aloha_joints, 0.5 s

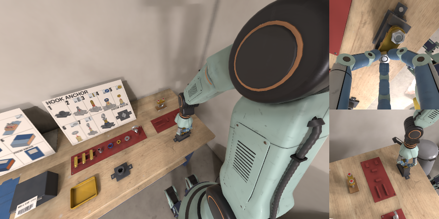R joints 9 7 132 3 32 165, 317 -55 97, 0 0 -100, -100 -6 0, 14, tips 0 -15 145, 14 8 145, -13 8 146. Torso joints 230. Base. Camera 46 178 675, 60 -27 -75, -41 -91 0
[0.165, 0.114, 2.304, 0.057, 0.554, 2.874, 0.10, 0.000, -0.015, 0.145, 0.014, 0.008, 0.145, -0.013, 0.008, 0.146, 0.230, 0.000, 0.000, 0.000]

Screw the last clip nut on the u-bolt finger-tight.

[0.165, 0.112, 2.307, 0.056, 0.554, 2.662, 0.15, 0.000, -0.019, 0.146, 0.017, 0.010, 0.145, -0.016, 0.010, 0.146, 0.230, 0.000, 0.000, 0.000]
